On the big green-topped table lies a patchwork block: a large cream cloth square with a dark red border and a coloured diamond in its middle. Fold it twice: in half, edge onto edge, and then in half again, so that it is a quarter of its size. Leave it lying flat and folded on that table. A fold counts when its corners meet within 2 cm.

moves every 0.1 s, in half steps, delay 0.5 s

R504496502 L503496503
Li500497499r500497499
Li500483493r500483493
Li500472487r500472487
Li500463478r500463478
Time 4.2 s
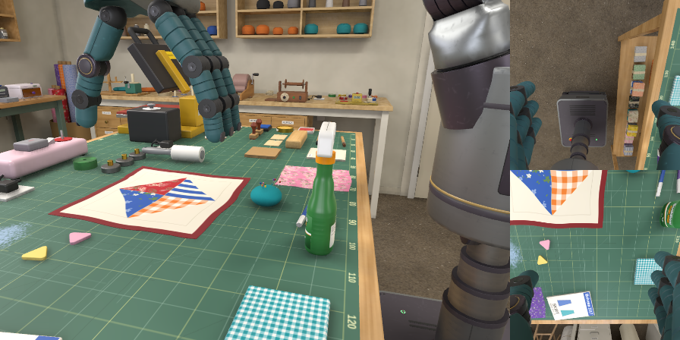C518 R463521382500600501597500474202t500381732i537616735m500616735r463616735e536376446 L592527307500600500403500526201t500620732i537383734m500383734r463383734e656380378

hold
Li500480484r500480484
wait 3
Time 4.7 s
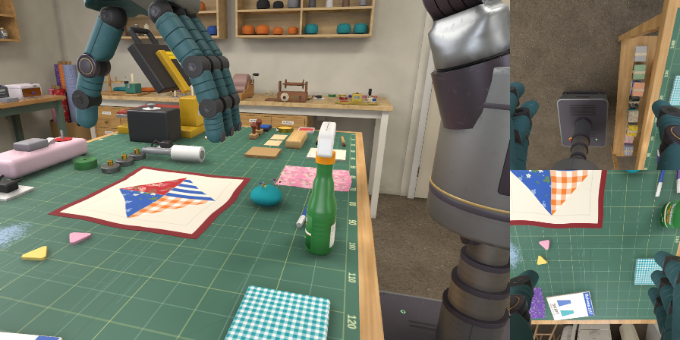C518 R463521382501600501597500474202t500381732i537616735m500616735r463616735e536376446 L592527307500600500403500526201t500620732i537356722m500383734r463356722e656380378

Ri500504499r500504499 Li500499500r500499500
Ri500517493r500517493
Ri500528487r500528487
Ri500537478r500537478
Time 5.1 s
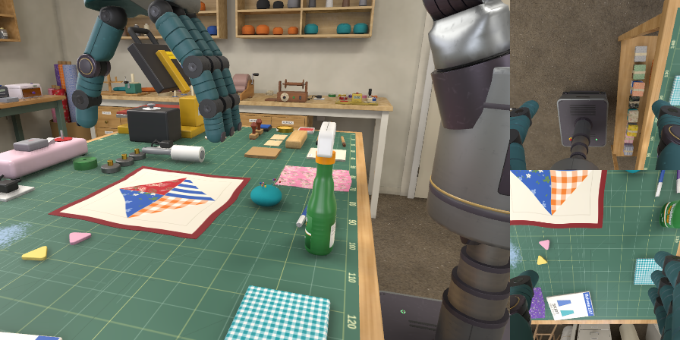C518 R463521382501600501597500474202t500381732i537616735m500616735r463616735e536376446 L592527307500600500403500526201t500620732i537337707m500383734r463337707e656380378

Ri500527482r500527482
Ri500520485r500520485
Ri500511491r500511491
hold
Ri500501499r500501499
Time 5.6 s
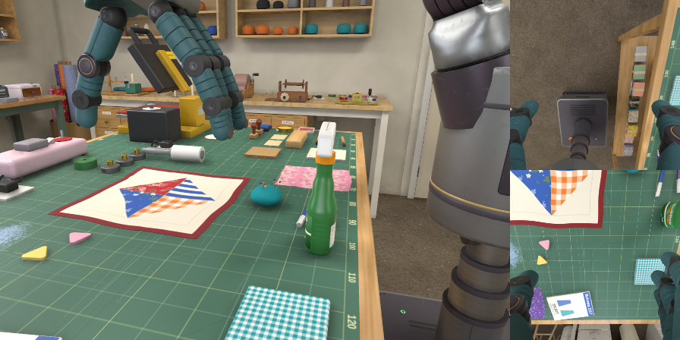C518 R463521382501600500597500474202t500381732i537638726m500616735r463638726e536376446 L592527307500600500403500526201t500619732i537336706m500383734r463336706e656380378

Ri500502498r500502498
Le508510482
Le519510473
R503494503t500502500i500502498m500498500r500502498 Lt500498500m500502500e517510477
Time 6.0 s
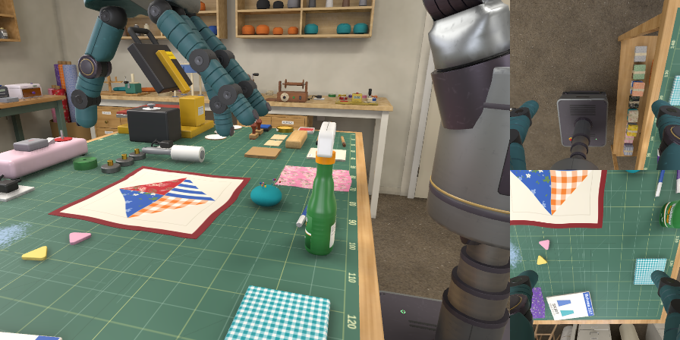C518 R463521382501600500597500474202t500380732i537664707m500616735r463664707e536376446 L592527307500600500403500526201t500619732i537336707m500383734r463336707e656380378

R495496515500508500500t500508500m500493500 L495484510500504500500t500492500m500508500
R483496530500516500500t500512500m500488500 L482468526501508502500t500488500m500512500
R470496552498526501500t500511500m500489500 L465450546498514501500t500489500m500511500
R462496569498532501500t500508499m500489499 L454440560498520501500t500492500m500511500
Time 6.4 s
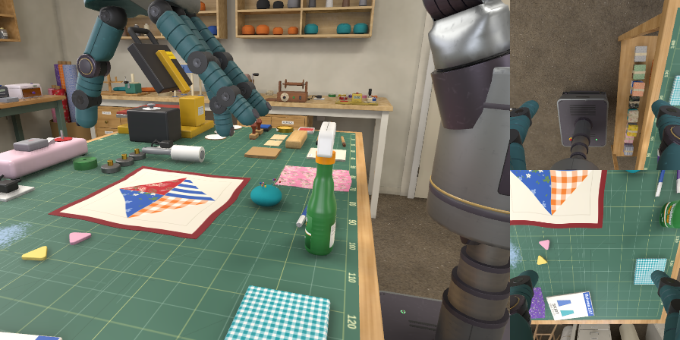C518 R463521382501600501597500474202t500381732i537662709m500616735r463662709e536376446 L592527307501600500403500526201t500619732i537336707m500383734r463336707e658380376

R457498576498536501500t500507499m500489499 L446438570498524501500t500494500m500511500
R457496573498536501500t500506500m500489500 L442444573500524500500t500494500m500511500
R460496571498532501500t500507500m500488500 L439452573500526500500t500494499m500511499
R461496568500530503500t500507500m500487500 L436458576500528500500t500493499m500511500
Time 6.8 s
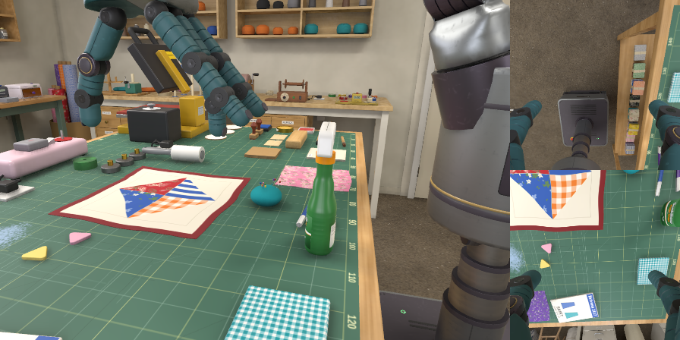C518 R461521386500600501594500466188t500390732i537661710m500606735r463661710e536376448 L590523310500600500405500530188t500610732i537336707m500393735r463336707e660377378

R462496564500528503500t500508500m500488500 L434464580498528501500t500492499m500512500
R464496562501524502500t500508500m500488500 L431470580500528503500t500492499m500513500
R467496560500522503500t500508499m500487500 L431478580498530504500t500491500m500512500
R468496559500520503500t500509500m500488500 L431484580498530504500t500491500m500512500
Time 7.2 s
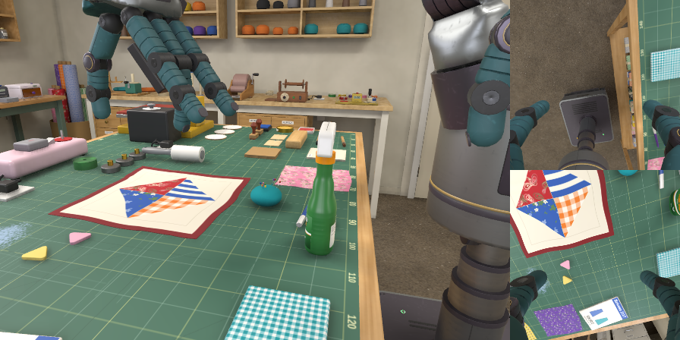C518 R451521402500600499581500442166t500399732i537661710m500593734r463661710e534376453 L577510325499600499411499546166t500602733i537336707m500407735r463336707e658371387

R470496554500520503500t500510500m500488500 L432486584498530504500t500491500m500512500
R470498554500522503500t500510500m500488500 L434486586500530503500t500490500m500512500
R472502553501524502500t500510500m500488500 L438490587500530503500t500490500m500512500
R470504554501526502500t500510500m500488500 L439492589500532503500t500489500m500512500
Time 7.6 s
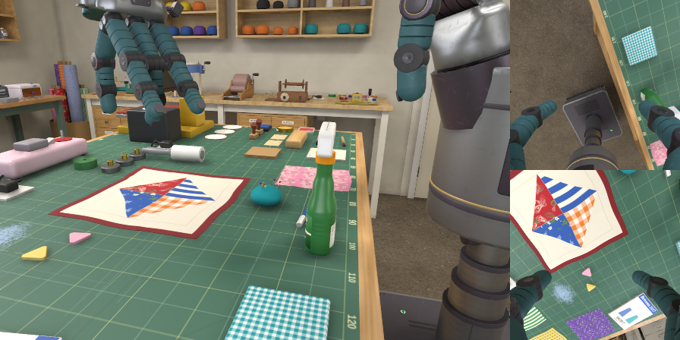C518 R442521415499600499567500426142t500407732i537661710m500578734r463661710e533378456 L562504342497600497424500565142t500593732i537336707m500422734r463336707e653370394

R470506554501526502500t500511500m500488500 L442494589500532503500t500489500m500512500
R472508553498528501500t500510500m500488500 L445496592500532503500t500490500m500512500
R470510552500530503500t500510500m500488500 L447496595500534503500t500490500m500512500
R470512552501530502500t500511500m500488500 L451496597501534502500t500488500m500512500
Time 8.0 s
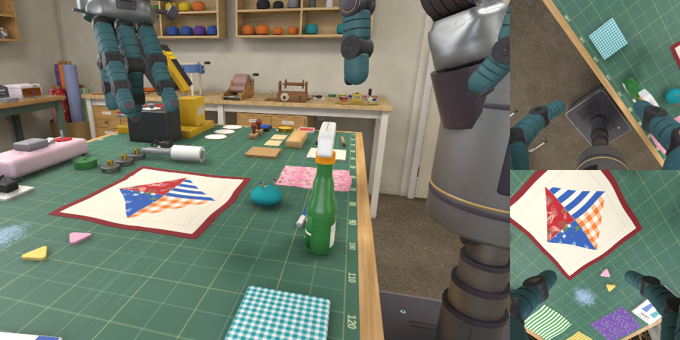C518 R435522427498600498554500416116t500418732i537661710m500563734r463661710e530379459 L546501360496600497441500581118t500583732i537336707m500436734r463336707e647371401

R472512550501532502500t500512500m500488500 L454500597501534502500t500488500m500512500
R472514550501532502500t500512500m500488500 L455502599501534502500t500488500m500512500
R473518549501532502500t500512500m500495500 L455506599502534499500t500488500m500505500
R473520549500534500500t500512500m500495500 L455510599502534499500t500488500m500505500
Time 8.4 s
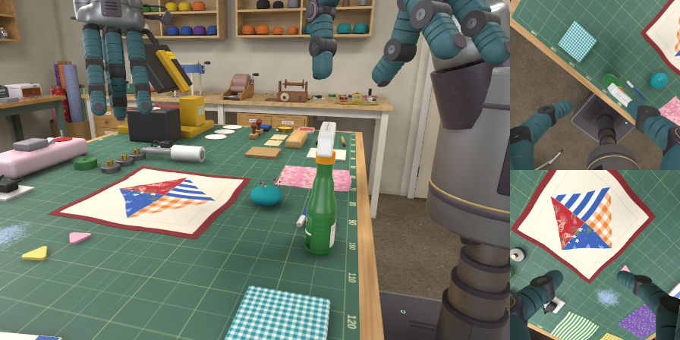C518 R428524439498600499534500406091t500429732i537661710m500549735r463661710e527383461 L533501379494600497464501593092t500571732i537336707m500450735r463336707e640373408

R475522545500532500500t500512500m500498500 L455524591503532500500t500488500m500503500
R478524539501526502500t500512500 L451534584501528502500t500488500
R482526534501522502500t500513500 L449546575501524502500t500488500m500502500
R485526529501520502500t500508500 L448554571501520502500t500488500
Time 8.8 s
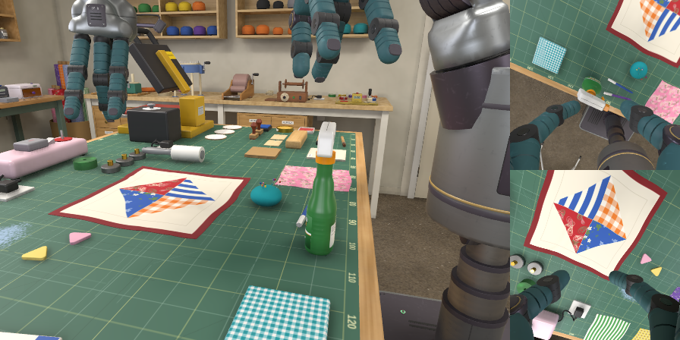C518 R421528450498600500510500400064t500442732i537661710m500534735r463661710e522389462 L523502401494600499490501599065t500558732i537336707m500464735r463336707e632377415

R490526525501518502500t500504499i500502498m500492498r500502498 L447562561501516502500t500496499i500501501m500508498r500501501
R491526521501514502500t500502500i500504497m500499500r500504497 L449568554501514502500t500499500i500500499m500501500r500500499
R494526518501510502500t500503499m500498499 L450572543503510503500t500498500i500500499m500501500r500500499
R496526514501508502500t500510498i500500499m500490497r500500499 L453574537501508504500t500490498i500503503m500510497r500503503
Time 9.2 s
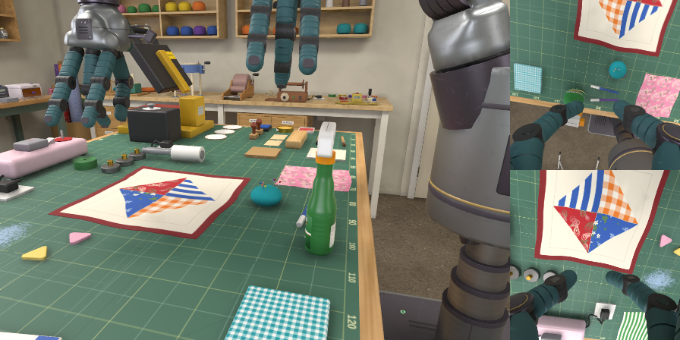C518 R416534459499600500486500401047t500456732i537661710m500532734r463661710e517397463 L512508420496600500514501599048t500544732i537336707m500468734r463336707e621387422

R498524510501506502500t500503500i500502498m500503501r500502498 L454576532501506504500t500499500i500499499m500497500r500499499
R498524507500504500500t500504499i500499501m500497499r500499501 L454578529500504506500t500499500m500496501
R500524506498502501500t500498501i500503498m500508502r500503498 L456578522500502506500t500502501
R504524505i500501499r500501499 L459574519i500494494r500494494
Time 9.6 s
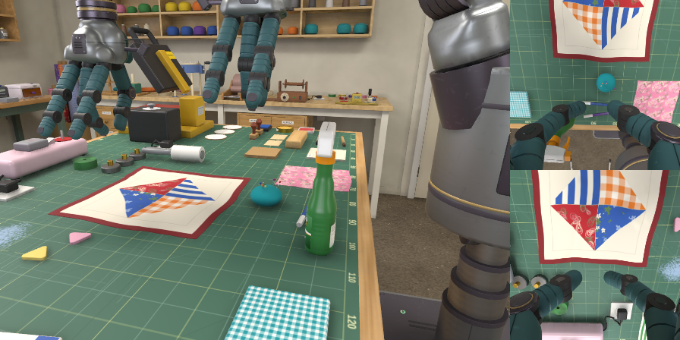C518 R413541464499600501474501404038t500462732i537662709m500528734r463662709e514402463 L500522433498600501527499596037t500537732i537337708m500472734r463337708e608405428

R504516505 L469558513i500494494r500494494e475608516
R501508502501502502500 L481540508500500506500e484586506
L491516502i500494494r500494494
R506496500500500500500 L499504498i500493494r500493494
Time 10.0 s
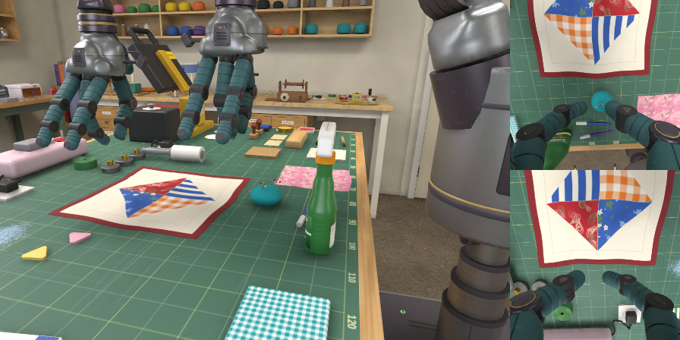C518 R411547466499600501469501405030t500467731i537663708m500526733r463663708e512407463 L489540440499600502531499595035t500534731i537341711m500470734r463341711e599428435

L504496499i500493494r500493494
hold
hold
hold
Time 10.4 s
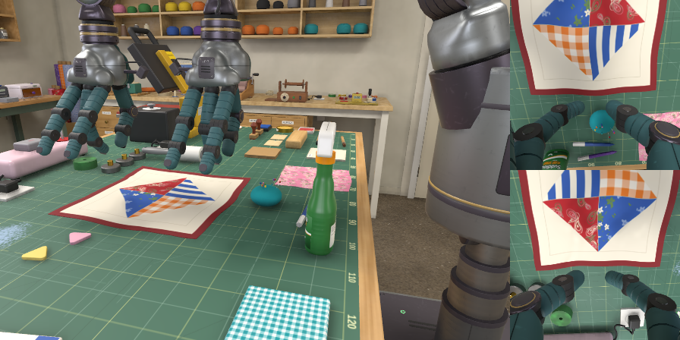C518 R411552466499600501468501405036t500466732i537664707m500531734r463664707e511408463 L483551443498600502532499595037t500534732i537342712m500469734r463342712e596444437

hold
R504494502 L507494502
R505492503 L510492505
R505492503 L511492504
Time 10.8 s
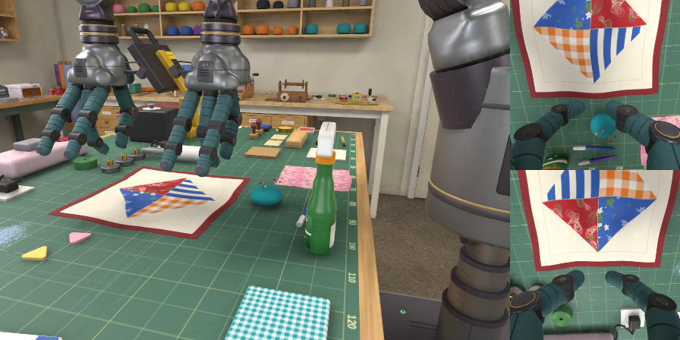C518 R411552466499600501468501405036t500466732i537664706m500531734r463664706e511408463 L482552443496600502532499595037t500534732i537336707m500469734r463336707e596442436

hold
L507494502
hold
hold
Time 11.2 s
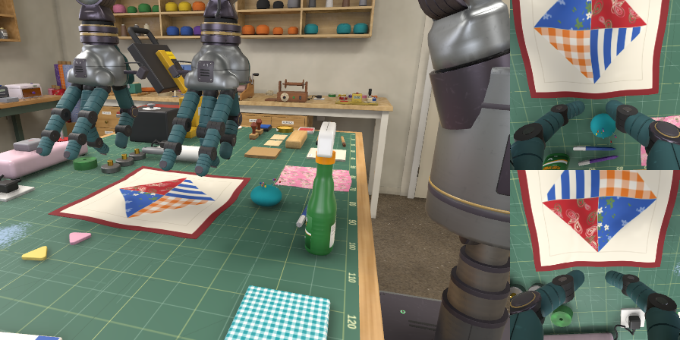C518 R411551466499600501468501405036t500466732i537664706m500531734r463664706e511408463 L482552443496600502532499595037t500534732i537336707m500469734r463336707e596441436

hold
R504494502
Le494534500
hold
R502506499 L504508499
R500522497500498500500 L501522502501498502500
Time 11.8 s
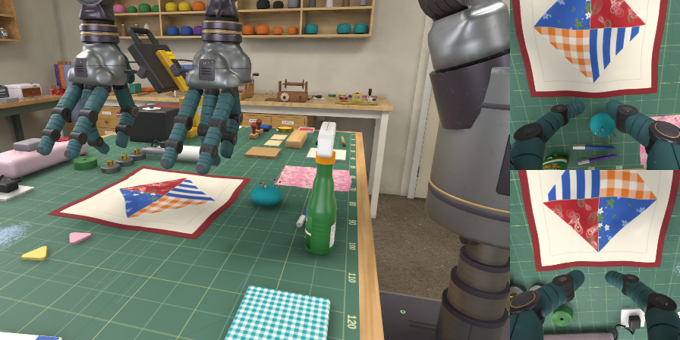C518 R411551466499600501468501405036t500466732i537664706m500531734r463664706e511408463 L483551443496600502531499595037t500534732i537336707m500469734r463336707e596440436

R497542497 L498542501
R496556495500498500500 L496556501501498504500
R496560495 L500564503
R499556496500498503500 L501558502500498503500
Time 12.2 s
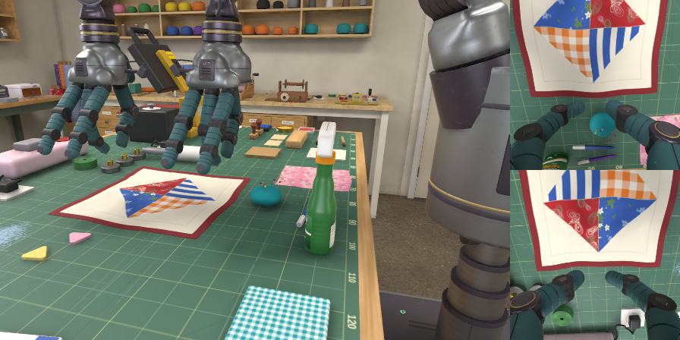C518 R411552466499600501469501405037t500466732i537664706m500531734r463664706e511408463 L482552443496600502531500595037t500534732i537336707m500469734r463336707e596442435

R502546499 L504546502
R503536500 L507536502
R504524502 L507524502e501554504
R504514502 L507516502
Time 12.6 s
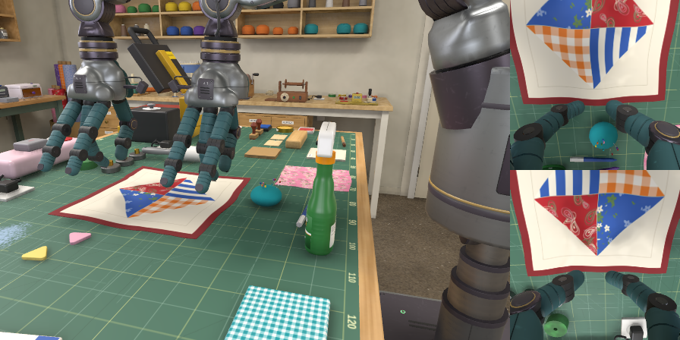C518 R410564465500600502470502405037t500466732i537664706m500531734r463664706e507417462 L481564443495600503530499595037t500534732i537336707m500469734r463336707e595451436

R504504502 L507508496
L510500502
hold
hold
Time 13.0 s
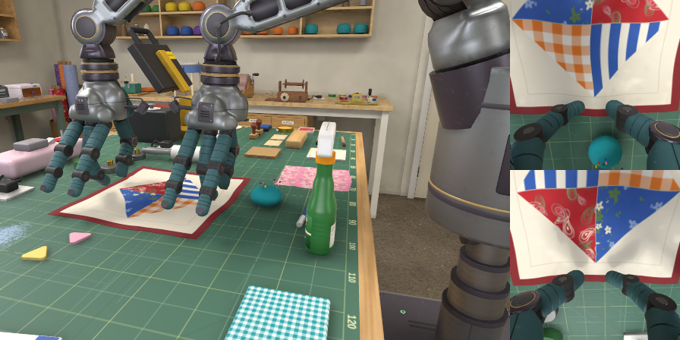C518 R410573465499600502471501404037t500466732i537664706m500531734r463664706e505423462 L480573443495600503530499595037t500534732i537336707m500469734r463336707e595460437

hold
hold
hold
L513494502
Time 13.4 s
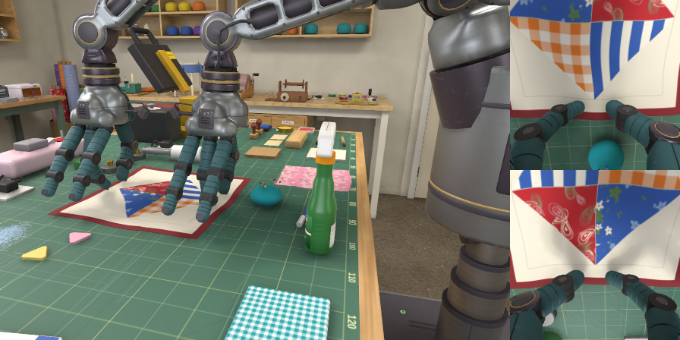C518 R410574465499600502471501404037t500466732i537664706m500531734r463664706e505423462 L480575443495600503530499596037t500534732i537336707m500469734r463336707e595462436

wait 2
R503496500
hold
L508496501
R504500502 L508500501
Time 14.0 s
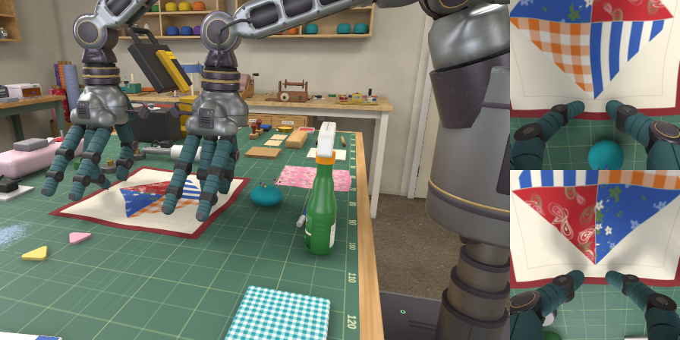C518 R410574465499600501471501404037t500466732i537664706m500531734r463664706e505423462 L481575443495600502530499596037t500534732i537336707m500469734r463336707e595460435

R504502502 L507500502
L508498503
hold
hold
hold
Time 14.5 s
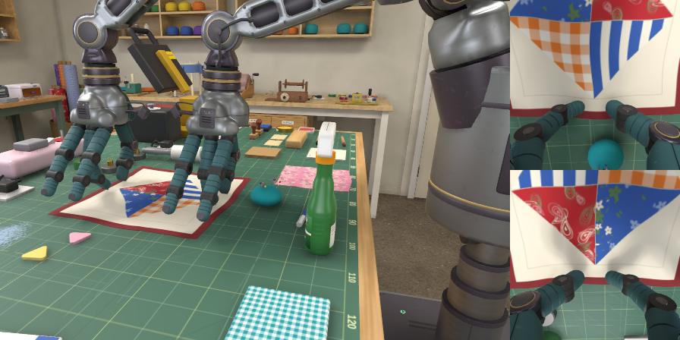C518 R410574464499600501471501404037t500466732i537664706m500531734r463664706e505423462 L481575443495600503530499596037t500534732i537336707m500469734r463336707e595460435

R501498502 L508498501
R501502502 L507502502
hold
hold
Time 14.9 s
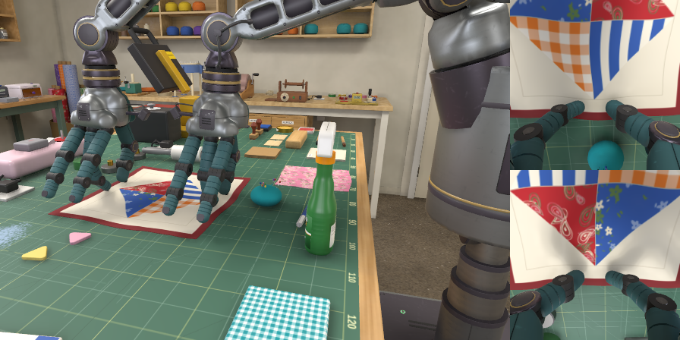C518 R410575464499600501471501404037t500466732i537664706m500531734r463664706e505424462 L481575443495600503530499596037t500534732i537336707m500469734r463336707e595461435

L510498502
R504496502
hold
hold
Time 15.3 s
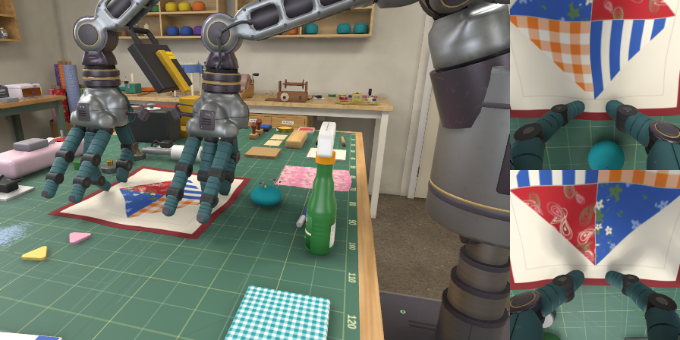C518 R410576464499600501471501404036t500466732i537664706m500531734r463664706e505425462 L481576443495600503530499596036t500534732i537336707m500469734r463336707e595462436

R503498500 L510502502
R503500500 L510504502
R504502502 Lm500499501
hold
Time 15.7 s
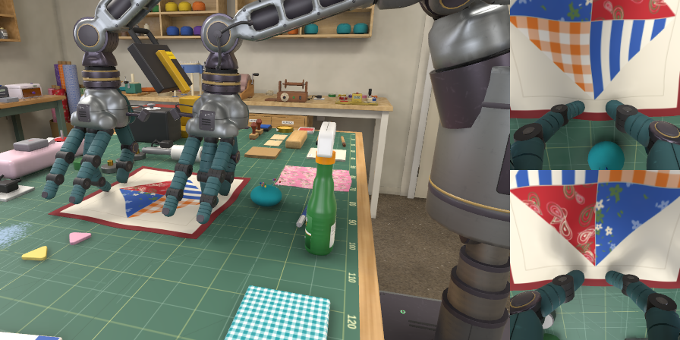C518 R410576465499600502471501404037t500466732i537664706m500531734r463664706e505424462 L481576443495600503530499596036t500534732i537336707m500469734r463336707e595462436

hold
Rm500500501 Lt500500501
Rt500502501m500498501 L510502502t500498500m500502500
Rt500504500m500496500 Lt500495500m500505500
Rm500495500
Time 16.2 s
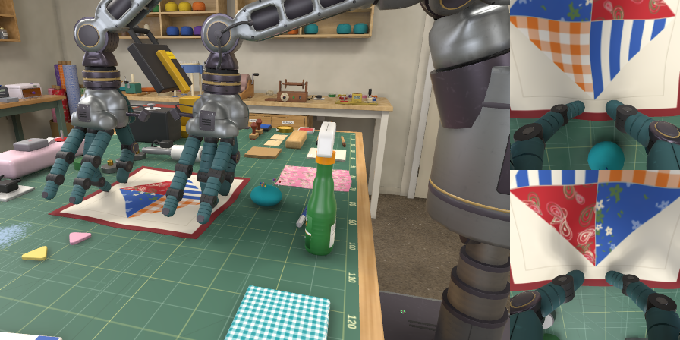C518 R410576465498600502471501404036t500466732i537664706m500531734r463664706e505425462 L481576443494600503530499596036t500534732i537336707m500469734r463336707e595462436

R504502502t500505500m500495500 Lt500495500m500505500
Rt500505500m500495500 Lt500495500m500504500
Rm500495500 Lt500495500m500504500
Rt500505500m500495500 Lt500495500m500504500
Rt500505500m500495500 Lt500495500m500504500
Rm500496500 Lt500495500m500504500
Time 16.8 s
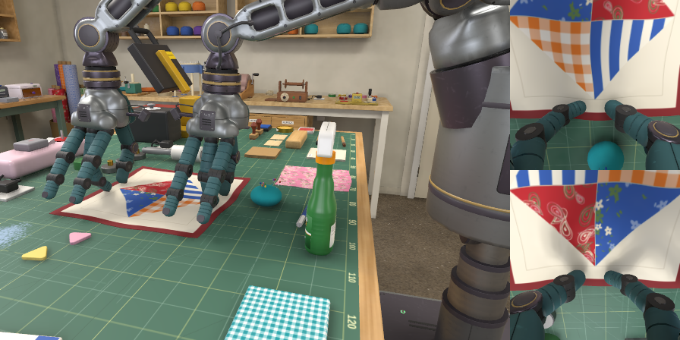C518 R410576465498600502470501404030t500469732i537664706m500527734r463664706e505425462 L481576443495600503530499596029t500531732i537336707m500473734r463336707e595462436

Rt500504500m500495500 Lt500495500m500504500
Rt500504500m500496500 Lt500495500m500504500
Rt500504500m500496500 Lt500495500m500504500
Rt500504500m500496500 Lt500495500m500504500
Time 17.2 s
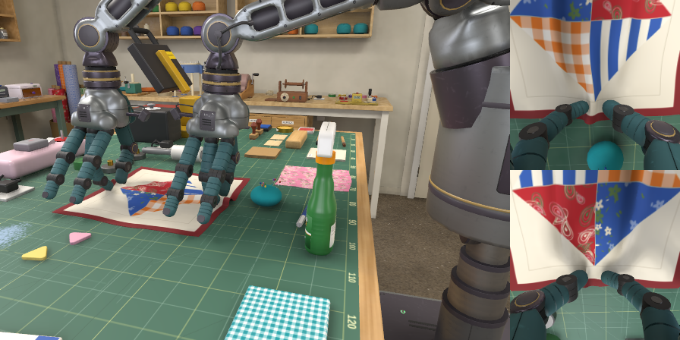C518 R410576465499600502470501404020t500474732i537664706m500522734r463664706e505425462 L481576443495600503529498596021t500527732i537336707m500478734r463336707e595462436

Rt500504500m500496500 Lt500495500m500505500
Rm500496500 Lt500495500m500505500
Rt500504500m500496500 Lt500495500m500505500
Rm500496500 Lt500494500m500505500
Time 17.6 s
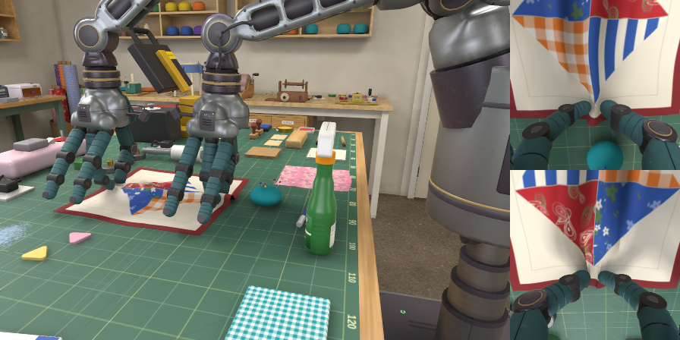C518 R410576465499600502470501404010t500478731i537664706m500517734r463664706e505425462 L481576443495600503529498596013t500523732i537336707m500482734r463336707e595462436

Rt500503501m500496501 Lt500494500m500505500
Rt500503501m500496500 Lt500494500m500506500
Rt500504501m500495500 Lt500498499m500503499
Rt500505500 Lt500488495i500503502m500515493r500503502
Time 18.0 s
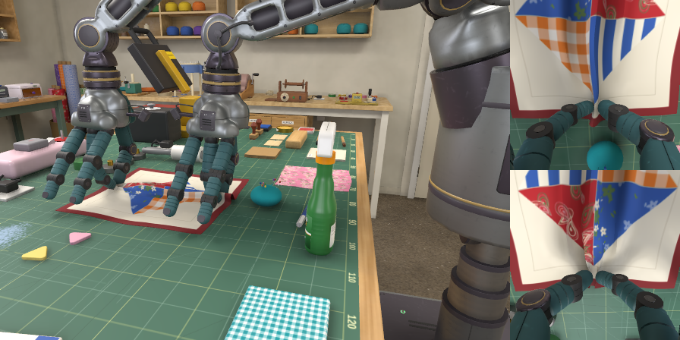C518 R410576465499600502470501404002t500482731i537664706m500512734r463664706e505425462 L481576443495600503529498596003t500519732i537336707m500487735r463336707e595462436

Rt500501499m500498499 Lt500480491i500507506m500528486r500507506
Rt500510496i500496504m500485493r500496504 Lt500473488i500510509m500537480r500510509
Rt500518492i500490508m500472486r500490508 Li500510508r500510508
Rt500524488i500490508m500464480r500490508 Li500510508r500510508
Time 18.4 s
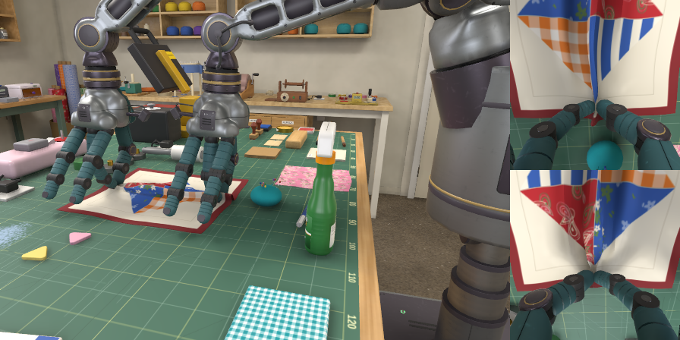C518 R410576465498600502471501404000t500485732i537664706m500509735r463664706e505425462 L481575443495600503529498596000t500517734i537336707m500489736r463336707e595462436

Rt500523489i500490508r500490508 Li500510507r500510507
R503502500i500490507r500490507 Li500511507r500511507
Ri500490507r500490507 Li500511507r500511507
Ri500489507r500489507 Li500511507r500511507
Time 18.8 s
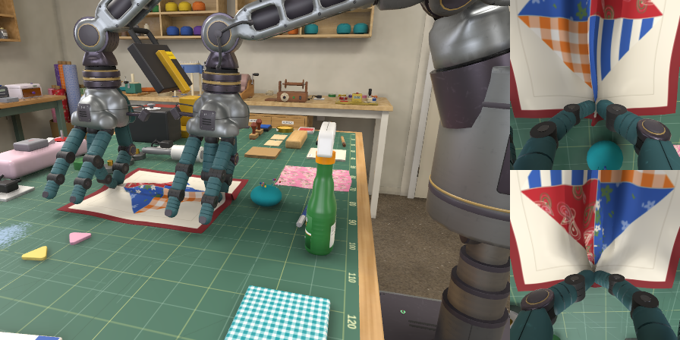C518 R410576465499600502470501404000t500486732i537661710m500508735r463661710e505425462 L481575443495600504529498596000t500517733i537345715m500489735r463345715e595462436

Ri500489507r500489507 Li500511506r500511506
Ri500489506r500489506
Ri500489506r500489506
Ri500489506r500489506 Li500505502r500505502
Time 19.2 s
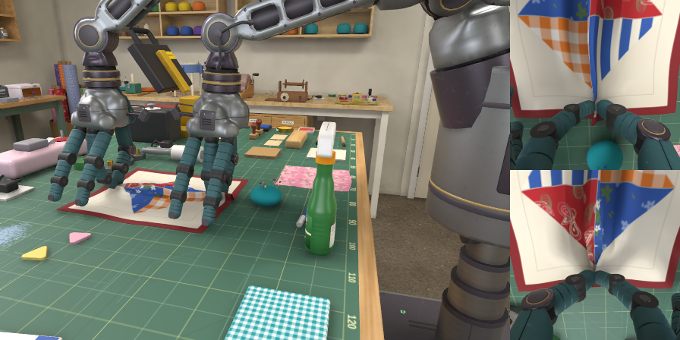C518 R410576465499600502471501404000t500487732i537647720m500508735r463647720e505425462 L481575443495600504529498596000t500517733i537358723m500489735r463358723e595462436

Ri500490505r500490505 Li500505502r500505502
Li500505502r500505502
Li500504502r500504502
hold
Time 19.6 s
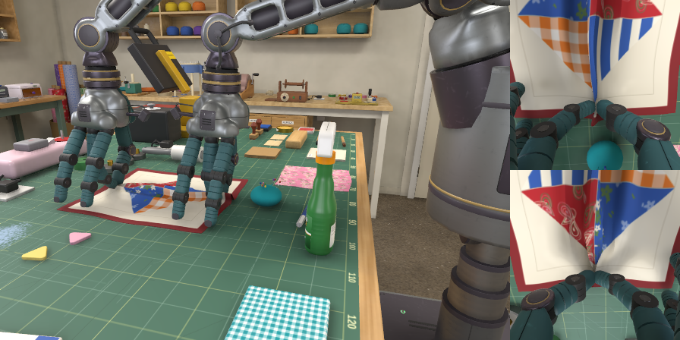C518 R410576465499600502471501404000t500487732i537634727m500508735r463634727e505425462 L481575443495600504529498596000t500517733i537369730m500489735r463369730e595462436

hold
hold
hold
hold
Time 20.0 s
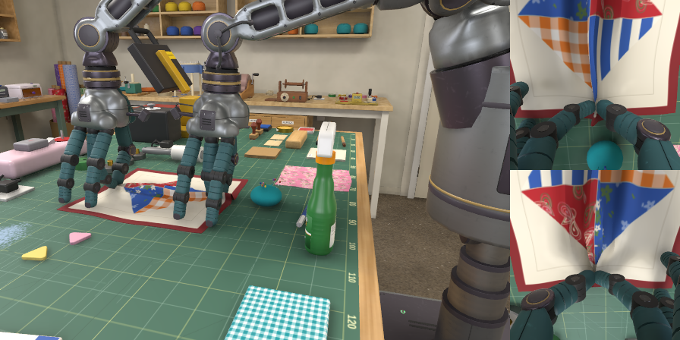C518 R410576465499600502471501404000t500487732i537625732m500508735r463625732e505425462 L481575443495600504529498596000t500517733i537375732m500489735r463375732e595462436

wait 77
R503494500 L507498499
R503488500 L507490499
R503476500 L507478499
R504464502 L508466501
R504460502 L510460502
R504464502 L510462502
R501474502 L507472502
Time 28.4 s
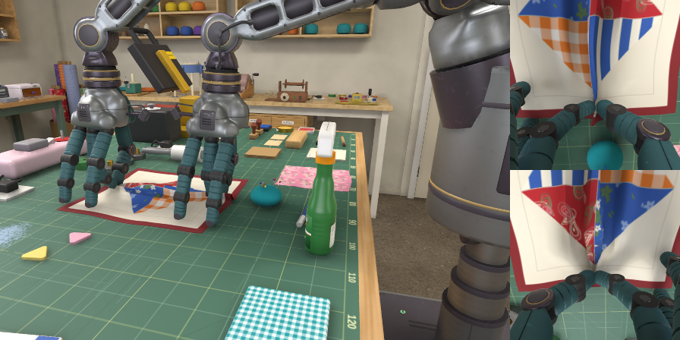C518 R410575464499600502471501404000t500487732i537625732m500508735r463625732e505424462 L481575443495600503530499596000t500517733i537376733m500489735r463376733e595461435

R501482502 L507482502
Rt500514494i500503499m500480489r500503499 L507490502
Ri500507497r500507497
Rt500513494i500502499m500481490r500502499
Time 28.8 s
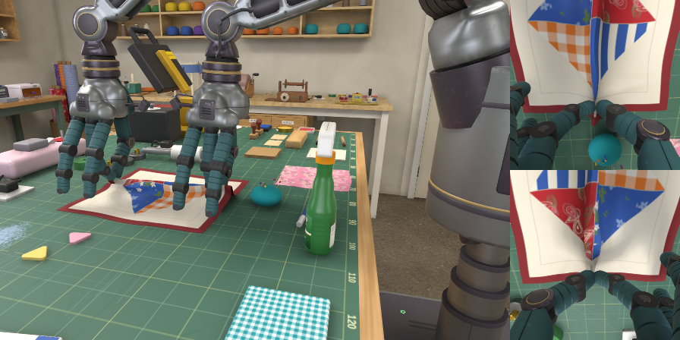C518 R410568464498600501470501404000t500487732i537625732m500508735r463625732e506419462 L481568443494600502530499596000t500517733i537376733m500489735r463376733e595454433

R504494502i500490504m500479489r500490504
Rt500509496m500486493
Rt500503498i500488505m500494497r500488505
Rt500500499i500498501m500498499r500498501
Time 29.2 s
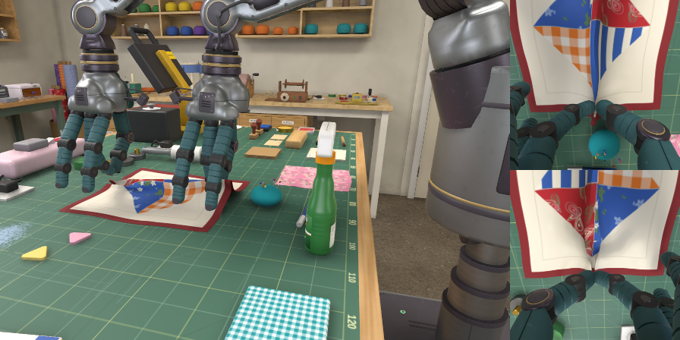C518 R410567464499600501470501404000t500487732i537628731m500509735r463628731e507418462 L481566443495600503530499596000t500517733i537376733m500489735r463376733e595453433

Rt500500499i500511495m500498499r500511495
Rt500500499i500519491r500519491
Ri500520490r500520490
Ri500515492r500515492
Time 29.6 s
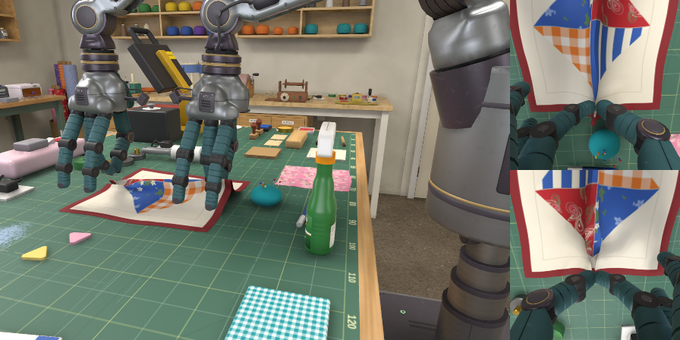C518 R410567465498600501470501404000t500487731i537618735m500510735r463618735e507418462 L481566443495600503530499596000t500517733i537376733m500489735r463376733e595453433

Ri500510495r500510495
Ri500506497r500506497
Ri500503498r500503498
Ri500501499r500501499
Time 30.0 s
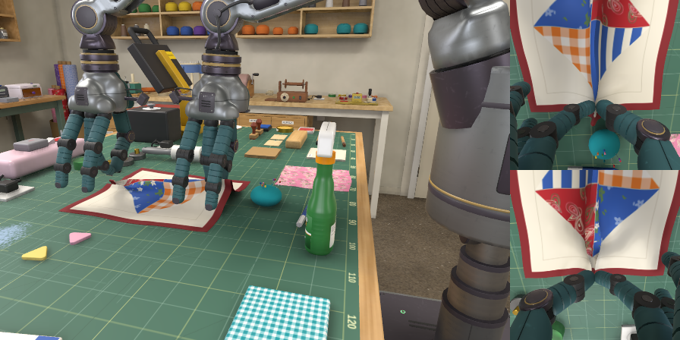C518 R410567465499600501471501404000t500485731i537633728m500510735r463633728e507418462 L481566443495600503530499596000t500517733i537376733m500489735r463376733e595453433

Ri500501499r500501499
hold
hold
Rt500502499
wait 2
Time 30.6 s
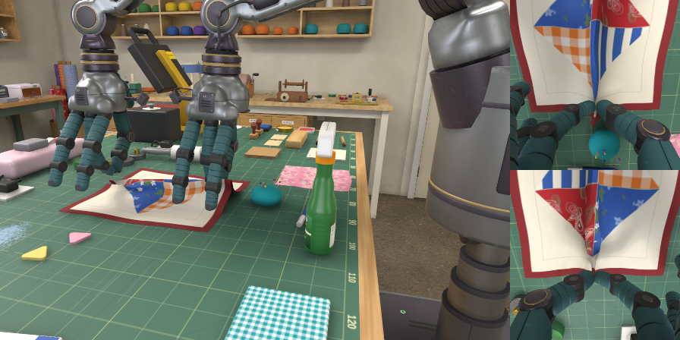C518 R410567465499600501470501404000t500485731i537644721m500510735r463644721e507418462 L481567443495600503530499596000t500517733i537376733m500489735r463376733e595453433

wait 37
Rt500502500m500497499
hold
hold
hold
hold
Rt500502499
hold
hold
hold
hold
hold
hold
hold
hold
hold
hold
hold
hold
hold
hold
hold
hold
hold
hold
hold
Rm500498498
hold
Rt500501499
Rm500497499
hold
hold
hold
hold
hold
hold
hold
Rt500502500
hold
R506498500t500501500i500503498m500499499r500503498
R511502501t500495500i500510493m500504500r500510493
R517508501t500491500i500517487m500510500r500517487
R521512500t500490501i500516487m500511501r500516487
R517518499i500511491m500508501r500511491
R510522499t500497500m500503500
R504522502
